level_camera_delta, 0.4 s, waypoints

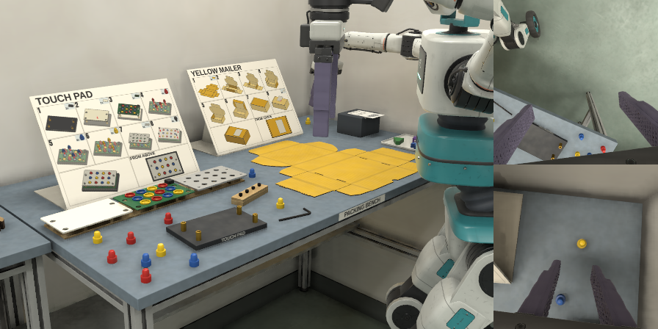R 272 434 2158, -19 96 23, 76 0 65, 46. L 133 221 945, 0 100 0, -22 0 -98, 128. Base. Camera 1354, 0 30 95, 100 0 0

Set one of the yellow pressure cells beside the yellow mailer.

R477536540516500514500 L500500500 B500500500
